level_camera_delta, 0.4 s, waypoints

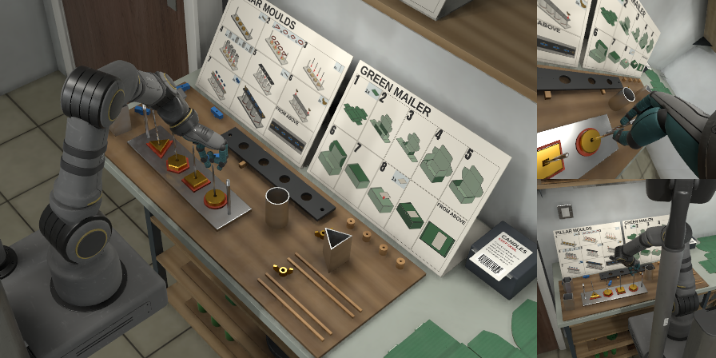R -108 1212 1241, 3 100 -2, 95 -3 -32, 6, tips 12 26 104, 13 52 105, 6 37 62. Base. Camera 1349, 1 71 70, 100 -1 0

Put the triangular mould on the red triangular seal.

R515462491500498500501t500500500i500499500m500500499
